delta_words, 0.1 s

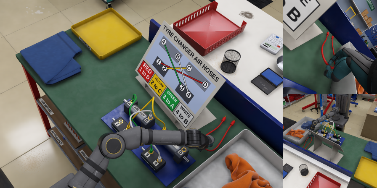R 324 1280 685, 2 100 -3, 85 0 52, 0, tips 14 30 91, 16 45 92, 6 38 53. Base. Camera 1315, 3 80 61, 100 -4 0

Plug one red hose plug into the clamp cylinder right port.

R left 3 up 40 near 1t501508496i501493496m500499500
